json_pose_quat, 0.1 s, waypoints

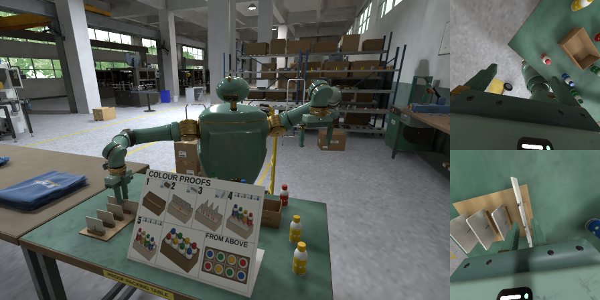R 360 -542 924, 0 0 -100, -87 50 0, 25. L 447 274 1147, 0 0 -100, 0 -100 0, 110. Base. Camera 1319 -252 1432, -94 16 -31, 17 99 -1
{"right": {"position": [0.360, -0.542, 0.924], "rotation": [0.000, 0.502, -0.865, 0.000], "gripper": 0.025}, "left": {"position": [0.447, 0.274, 1.147], "rotation": [0.000, -1.000, 0.000, 0.002], "gripper": 0.110}, "base": [0.000, 0.000, 0.000]}

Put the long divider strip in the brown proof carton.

{"right": {"position": [0.360, -0.542, 0.917], "rotation": [0.001, 0.499, -0.866, -0.002]}, "left": {"position": [0.447, 0.275, 1.147], "rotation": [0.000, -1.000, -0.001, 0.000]}, "base": [0.000, 0.000, -0.001]}
